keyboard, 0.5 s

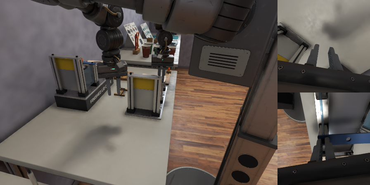R 122 341 806, 0 100 0, -100 0 8, 9. L -101 312 591, 0 100 0, -97 0 -25, 26. Base. Camera 1301, 0 47 88, 100 -1 0

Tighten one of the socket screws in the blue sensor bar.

R> w1 e64 x9
